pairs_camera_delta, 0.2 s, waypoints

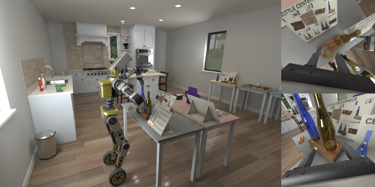R 59 176 1683, 28 4 96, 96 8 -29, 85. L 23 -124 1878, 36 93 12, -34 25 -91, 50. Base. Camera 777, 0 -96 -26

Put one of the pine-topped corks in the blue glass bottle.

R: position x=+0 y=+0 z=+0 | L: position x=+0 y=+0 z=+0 rotation rx=-0.2 ry=-0.1 rz=+0.3 grip=+3
